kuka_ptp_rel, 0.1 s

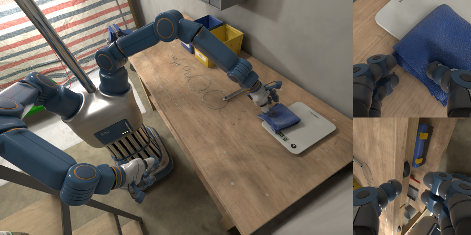R joints -7 62 19 60 4 58 98, 581 116 105, -8 64 -76, 9 -76 -65, 25, tips 0 -25 116, 15 23 117, -15 23 118. L joints 43 46 2 66 131 -15 -55, 560 670 46, 51 46 -73, 67 -75 -1, 37, tips 0 30 116, 15 -29 117, -15 -29 117. Torso joints 161. Camera 825 170 642, -58 18 -80, 47 87 -14

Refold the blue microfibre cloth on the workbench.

R: PTP_REL {A1 0.03, A2 -0.03, A3 0.01, A4 0.05, A5 0.01, A6 -0.01, A7 -0.03}
R: GRIP(25.8)
L: PTP_REL {A1 -0.31, A2 -0.50, A3 -0.48, A4 1.10, A5 -0.17, A6 0.04, A7 0.50}
L: GRIP(36.9)
